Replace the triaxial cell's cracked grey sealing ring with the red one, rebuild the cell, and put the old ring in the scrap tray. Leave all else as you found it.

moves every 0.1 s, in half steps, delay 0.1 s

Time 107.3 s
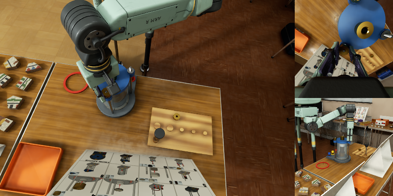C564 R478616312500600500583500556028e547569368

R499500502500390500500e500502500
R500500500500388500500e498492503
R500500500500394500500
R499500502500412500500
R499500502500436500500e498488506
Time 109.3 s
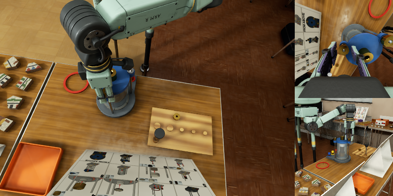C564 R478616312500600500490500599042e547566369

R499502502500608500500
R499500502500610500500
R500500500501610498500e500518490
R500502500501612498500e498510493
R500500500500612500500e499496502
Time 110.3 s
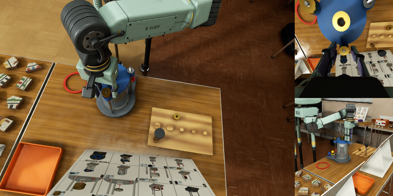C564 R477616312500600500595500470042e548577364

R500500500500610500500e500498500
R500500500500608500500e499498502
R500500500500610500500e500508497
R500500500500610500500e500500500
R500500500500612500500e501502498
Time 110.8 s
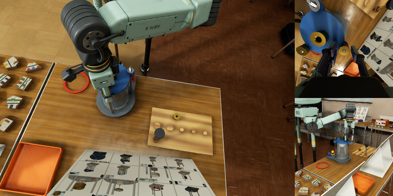C564 R477616312500600500527500404042e548577364

R500500500500610500500e500492503
R500500500500610500500
R500500500500610500500e500498500
R500500500500610500500e498500499
R500498500498610499500e499490504
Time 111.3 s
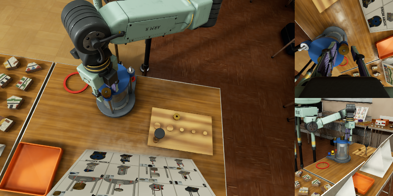C564 R477616312500600500434500425042e548578364

R500500500500612500500e498502499
R500500500501610498500e500494503
R500502500500610500500e500502500
R500500500500610500500
R500500500500610500500e500506497
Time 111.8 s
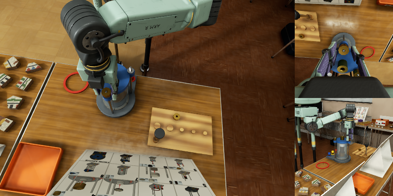C564 R477616312500600500401500515042e548577364

R500500500500600500500
R502500501498578499500e500506497
R500502500500548500500
R500502500500522500500
R500500500
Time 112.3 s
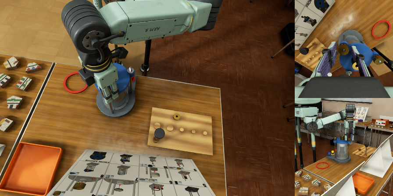C564 R477616312500600499432500574042e548580363

hold
R500500500501500498478
R500500500
R500500500500500500500
hold
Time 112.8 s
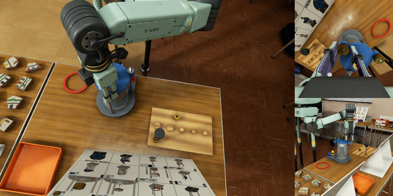C564 R477616312500600500435500576036e548580363

hold
hold
hold
hold
R500500500500500500490
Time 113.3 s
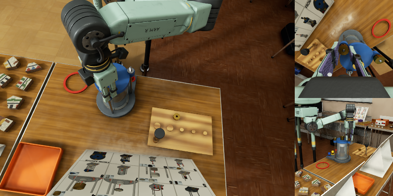C564 R477616312500600500434500575028e548580363

hold
hold
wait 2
R500500500500478500500
R500500500500452500500
R500500500500424500500
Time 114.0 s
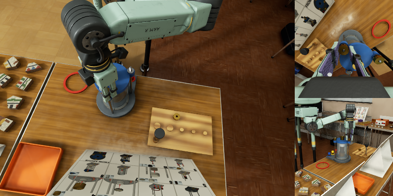C564 R477616312500600500430500572028e548579363

R500500500500402500500
R500500500500390500500e495454522
R500500500500390500500
R500500500500390500500e497472513
R502500501500390500500e499488507
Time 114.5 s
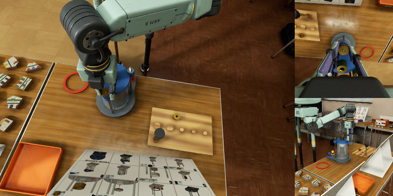C564 R477616312500600500400500495028e547570367

R502500501500388500500e500498503
R502500501500388500500e500498503
R502500501500388500500e504508498
R500500503500390500500e502498504
R502500504500390500500e502504501
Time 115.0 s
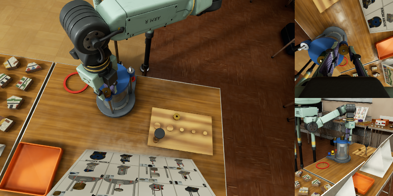C564 R477616312500600500450500413028e547569368

R502500504500390500500e502494504
R500500503500388500500e503502500
R500500503498390499500e501494506
R500500503500388500500e502504501
R500500503500388500500e502500501
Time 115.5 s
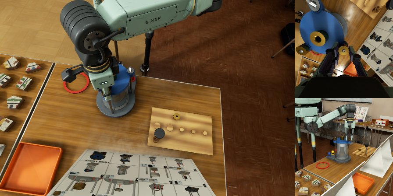C564 R477616312500600500536500407028e547568368

R500500503498390499500e501506498
R500500503500390500500e500498503
R500500503500392500500e500500500
R499500502500388500500e499494502
R499500502500388500500e500500497
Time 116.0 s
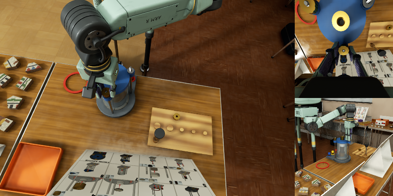C564 R478616312500600500599500490028e547568369

R499500502500390500500e501506496
R499500502500392500500e500502497
R497500500500392500500e498502499
R498500499500388500500e499496502
R498500499500388500500e500500500
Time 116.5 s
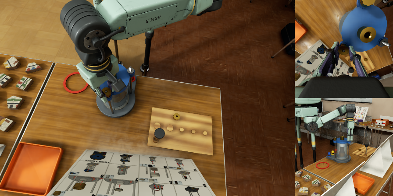C564 R478616312500600500563500578028e547568368

R500500500500390500500e500496503
R500500500500394500500
R498498499500410500500
R498498499500434500500
R498498499500464500500e498490506
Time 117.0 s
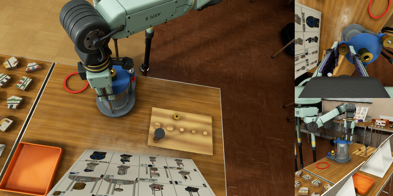C564 R478616312500600500474500597028e546564370

hold
hold
hold
R500500500500500500515
hold
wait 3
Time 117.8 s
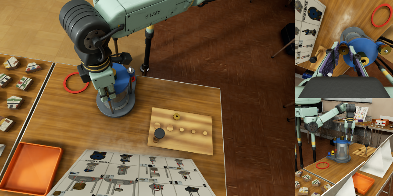C564 R478616312500600500459500591028e546563371

hold
hold
hold
hold
hold
R500500500500512500500
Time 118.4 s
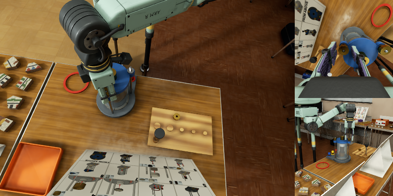C564 R477616312500600500459500591043e546563371

R500500500500534500500
R500500500500562500500
R500500500500588500500
R500500500500602500500
R498502499500608500500
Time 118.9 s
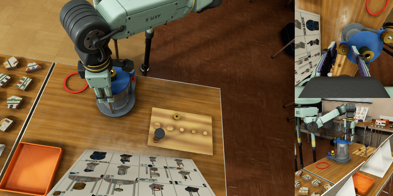C564 R478616312500600500499500600043e547568369

R498500499500612500500e506548477
R500500500500612500500
R502500501500610500500e502514494
R500500500500612500500e500504497
R500500500498612499500e499492504
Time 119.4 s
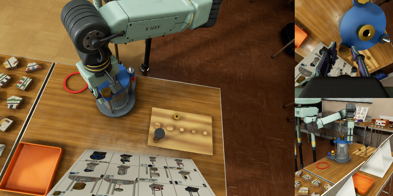C564 R477616312500600500583500556043e548577364

R500502500500612500500e500502500
R502500501500610500500e499492504
R500498500500612500500
R500500500498612499500e500498500
R499502502500612500500e500502497
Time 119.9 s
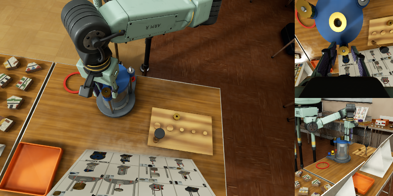C564 R478616312500600500592500461043e548577364

R500500500501612498500e499492504
R500500500500610500500e498502499
R500500500500612500500e500494503
R500500500500612500500e501500498
R500500500500610500500e500504497
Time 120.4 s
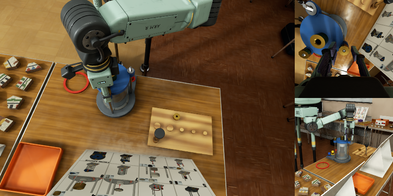C564 R477616312500600500517500401043e548577364

R500500500500610500500e498504499
R500500500500612500500e499498502
R500500500500612500500e499496502
R500500500500610500500e500496500
R500500500500610500500e500498500
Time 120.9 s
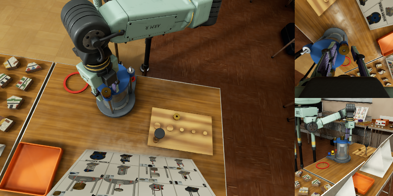C564 R477616312500600500426500433043e548577364

R500500500500612500500e499508494
R500500500500610500500e498500499
R500500500500610500500
R500500500498608499500e499522489
R500502500500598500500e499514492
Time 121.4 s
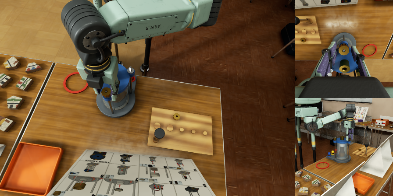C564 R477616312500600500403500525043e548578364

R500500500501576498500e498490503
R502498501501548498500
R500500500498522499500
hold
R500500500500500500500
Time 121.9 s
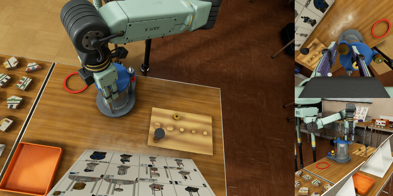C564 R477616312500600500434500575043e548579363

R500500500500500500478
hold
hold
hold
hold
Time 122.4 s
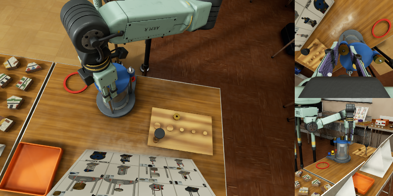C564 R477616312500600499434501575029e548579363

hold
hold
hold
R500500500500500500490
hold
hold
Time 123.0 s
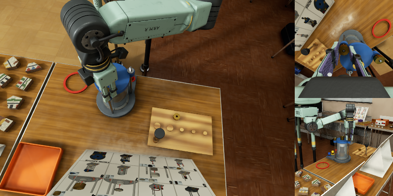C564 R477616312500600499434501575028e548579363

hold
hold
R500500500500478500500
R500500500500452500500
R500500500500422500500e500466516
R502498501500404500500
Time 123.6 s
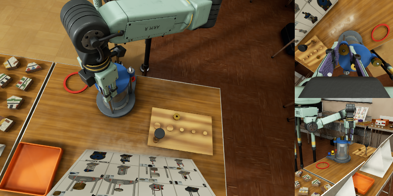C564 R477616312501600499423501564028e548578364

R502498501500390500500
R502498501500390500500
R502498501499388502500e498482512
R500498503499388502500e499492507
R500498503500392500500e502502501
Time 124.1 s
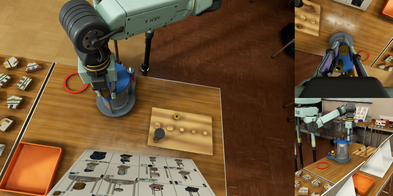C564 R477616312501600500403500475028e547569368

R500498503500390500500e500496503
R500498503499390502500e502502501
R500498500499388502500e503506500
R502498501502388501500e501502498
R500498503500390500500e500500500
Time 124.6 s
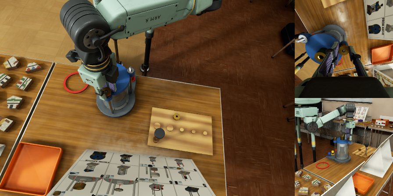C564 R477616312500600499468499405028e547569368

R499498502500390500500e499496502
R499500502500390500500e500500500
R500498500500390500500e500496500
R500500500500390500500e501508496
R500498500500390500500e499498502
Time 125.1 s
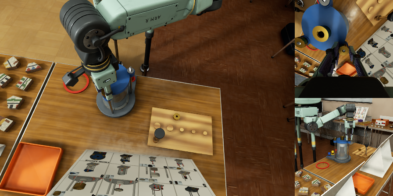C564 R477616312500600500562500422028e547568368

R499500502500390500500e500502500
R500498503500388500500e499492504
R500498500500390500500e502502501
R500498500500390500500e500500500
R500498500500390500500e501506498
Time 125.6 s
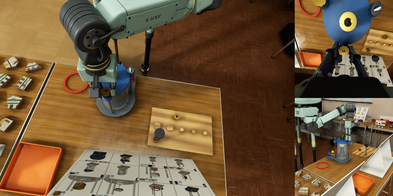C564 R478615312500600500599500511028e547568368

R500498500500392500500e500496503
R500498500500392500500e500500500
R500498500500390500500e500494503
R500500500500390500500e502500501
R500498500500390500500
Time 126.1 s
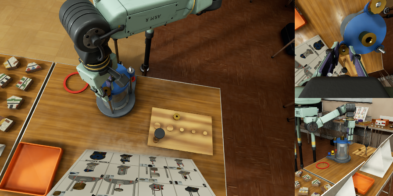C564 R477615312500600500546500589028e547568368

R500498500500394500500e494472513
R500498500500410500500e499490504
R500500500500434500500e502508497
R500500500500464500500
hold
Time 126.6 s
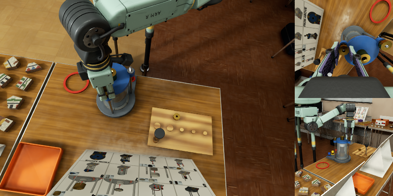C564 R478615312500600500465500593028e546565370

R500498500
hold
hold
R500490500
R500480500
R500476500
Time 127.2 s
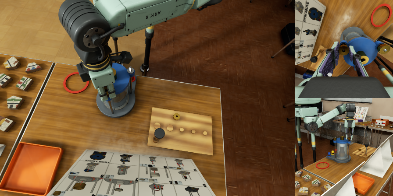C564 R478615312500600500459500591028e546565370

R500478500
R498486499
hold
R500498500
hold
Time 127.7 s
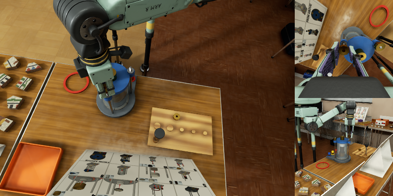C564 R477610312500600500459500591028e545563370

R500498500500502500500
R500490500500516500500
R503480500500530500500
R516478500500536500500
R528482500500538500500
R544490499500540500500
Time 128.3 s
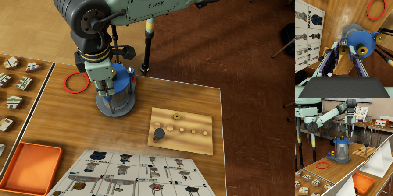C564 R479607312500600500476500597028e546564370

R552498498500540500500e528532512
R557502499500538500500
R558504498501538498500
R559504496500540497500
R559506496500540500500e520514526
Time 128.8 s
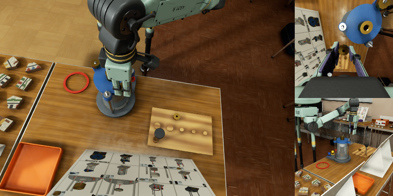C564 R493606312500600500515500599028e552571374

R559506496500538500500e518500532
R558502495501538498500
R558500495498538499500e516506525
R557504496498538499500e514496531
R560504499498540499500
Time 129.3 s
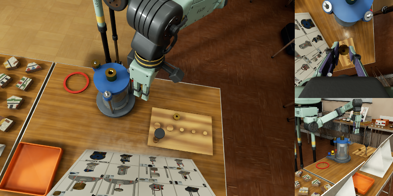C564 R509607310500600500548500588028e557574380

R557502499500540500500e513506523
R557506496500540500500e509496527
R555510498501540498500e509492527
R551516500501538498500
R551522500500538500500
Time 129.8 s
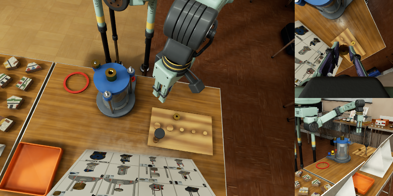C564 R523609310500600500576500565028e560573387

R548528497500538500500e510508523
R547530499498540499500e509500525
R544532499498540499500
R544536496500538500500
R547538496500538500500e510522510
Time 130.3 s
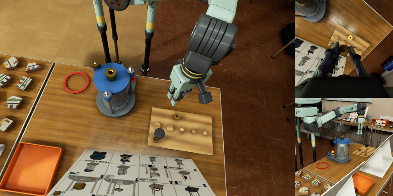C564 R535616309500600500593500538028e563577392

R547538496500540500500e505504517
R545536498498538499500
R545536498498538499500
R544538496500540500500
R541538497500540500500
